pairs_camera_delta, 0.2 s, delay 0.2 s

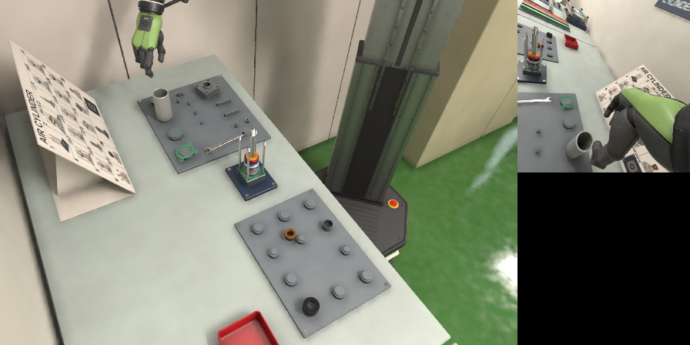R -282 -289 1129, -4 64 77, -23 74 -63, 33, tips 18 15 116, 16 83 119, 5 44 89, -10 40 66. Base. Camera 881, 3 -64 -77

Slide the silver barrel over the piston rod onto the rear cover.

position x=+0 y=+0 z=-1 grip=+63 thumb thumb_x=-2 thumb_y=-26 thumb_z=+8 index index_x=+7 index_y=+23 index_z=+5 middle middle_x=+1 middle_y=+60 middle_z=+36 ring ring_x=+0 ring_y=+0 ring_z=+0 | base forward=+0 left=+0 turn_left=+0.0
